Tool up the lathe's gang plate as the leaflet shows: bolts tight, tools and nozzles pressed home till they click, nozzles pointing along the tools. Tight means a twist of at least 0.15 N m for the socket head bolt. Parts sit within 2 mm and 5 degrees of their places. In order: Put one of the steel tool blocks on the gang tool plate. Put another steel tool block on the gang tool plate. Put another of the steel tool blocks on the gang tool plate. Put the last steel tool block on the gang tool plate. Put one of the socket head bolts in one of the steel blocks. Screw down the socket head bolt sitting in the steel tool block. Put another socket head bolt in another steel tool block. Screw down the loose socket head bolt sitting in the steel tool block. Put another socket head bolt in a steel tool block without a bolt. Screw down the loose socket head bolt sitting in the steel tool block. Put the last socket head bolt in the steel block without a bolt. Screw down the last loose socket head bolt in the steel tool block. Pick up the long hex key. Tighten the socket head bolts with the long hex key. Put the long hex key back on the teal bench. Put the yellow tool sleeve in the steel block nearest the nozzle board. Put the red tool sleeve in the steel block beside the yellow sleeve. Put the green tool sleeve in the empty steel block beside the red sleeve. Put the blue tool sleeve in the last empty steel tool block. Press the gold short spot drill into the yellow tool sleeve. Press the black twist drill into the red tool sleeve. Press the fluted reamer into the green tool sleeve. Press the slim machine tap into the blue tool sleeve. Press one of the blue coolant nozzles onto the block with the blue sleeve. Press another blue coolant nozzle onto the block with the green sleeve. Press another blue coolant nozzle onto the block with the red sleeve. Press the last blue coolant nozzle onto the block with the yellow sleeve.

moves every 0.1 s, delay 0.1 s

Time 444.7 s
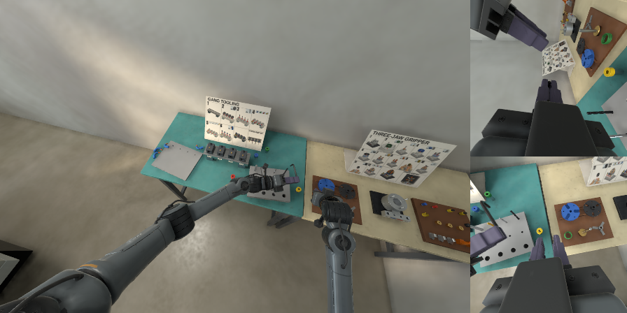C559 R597676308527579555595489470020e568654190 L577678324599508513490598515006e453637273 E515560

hold
hold
hold
hold
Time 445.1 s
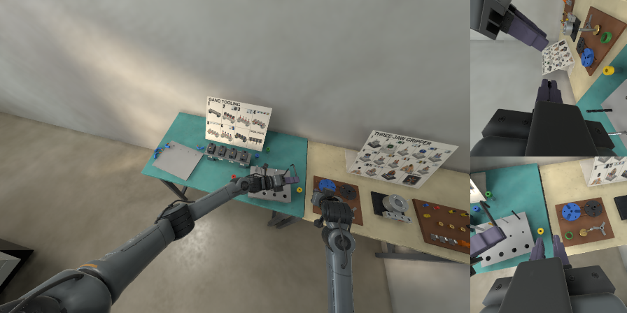C559 R597676308527579555595489470020e568653190 L577678324599508512490598515006e453637273 E515560

L489505502505501504500
L478509504509503509500
L471512505511504512500
L471512505513504512500
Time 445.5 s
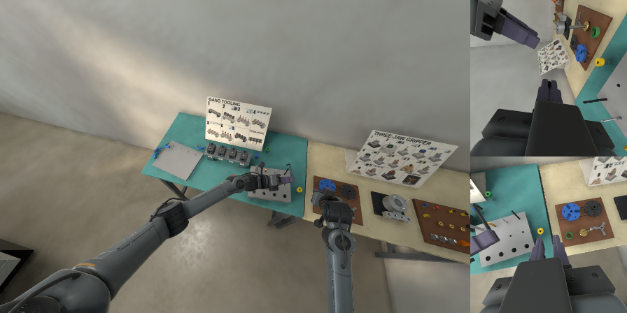C559 R597676308527579555595489470020e568653190 L571681325598516511482595525006e448637275 E515560

L471513505513504512500
L470513506513505512500
L469513507513505512500
L469513506513505512500
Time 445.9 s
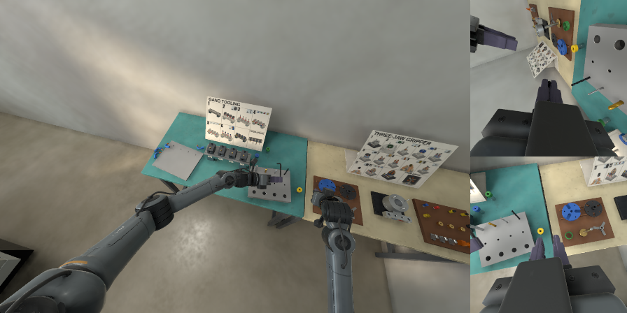C559 R597676308527579555595489470020e568653190 L557686328594532509468583545006e436635280 E515560

L469513505512506513500
L469512506512507512500
L469512506512507512500
L469513506511507512500
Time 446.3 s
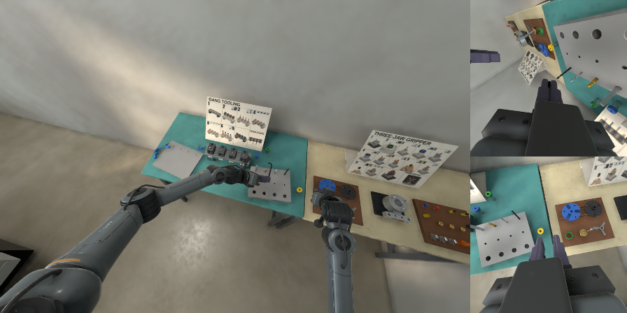C560 R596676306526579556595489471020e568653188 L542692328588547509458566563006e425629280 E515560

L469513505511508512500
L469512506511509512500
L469513506510509512500
L469512506510509512500
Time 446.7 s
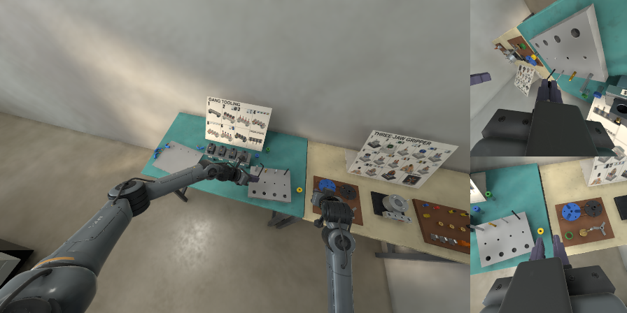C559 R597676308527579555595489470020e568654190 L529698334579561508457546578006e419624288 E515560

L468512506509510512500
L468512506509511512500
L469512506509511512500
L468512505508511512500
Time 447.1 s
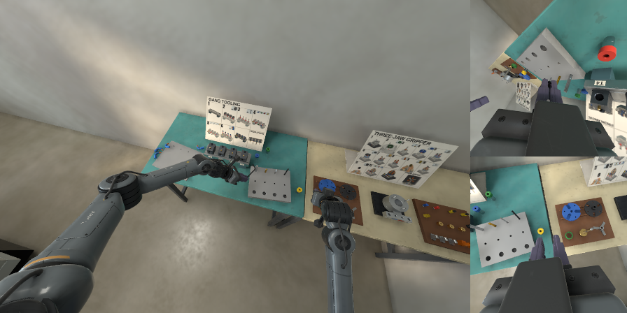C559 R597676308527579555595489470020e568654190 L515703336568573506464525590006e414618292 E515560

L468512505508512512500
L468512506507512512500
L468512506506512512500
L468511506506513511500
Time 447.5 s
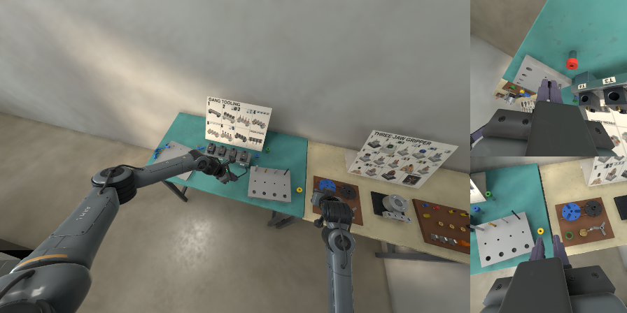C559 R597676308527579555595489470020e568653190 L501709339554584504478509597006e412613295 E515560

L468511506506513511500
L468512506506513512500
L468511506505514511500
L468511505504514511500
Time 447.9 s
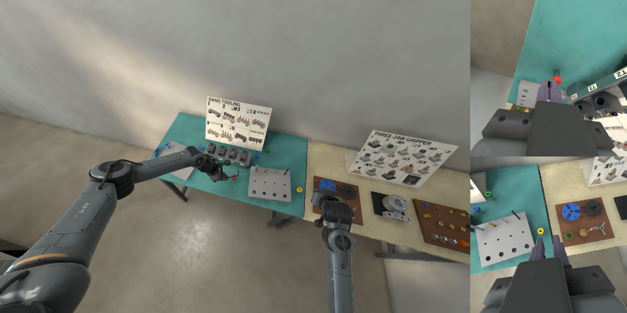C559 R597676308527579555595489470020e568653190 L487714342540592503498498600006e413608298 E515560

L468511506503514511500
L467511505503514512500
L468510506502514511500
L468511505501515511500
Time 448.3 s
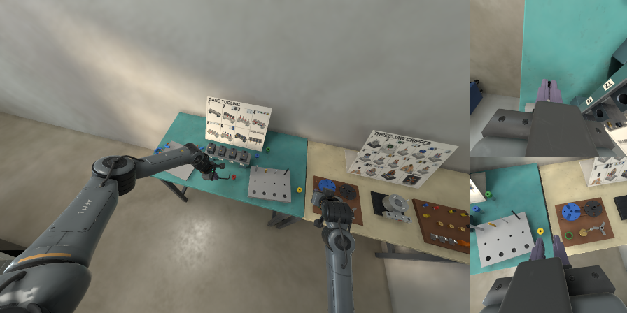C559 R597676308527579555595489470020e568653190 L472719344524597501521494598006e415605300 E515560

L468510506502515511500
L468511506502514511500
L469513505501514510500
L472514505501513509500
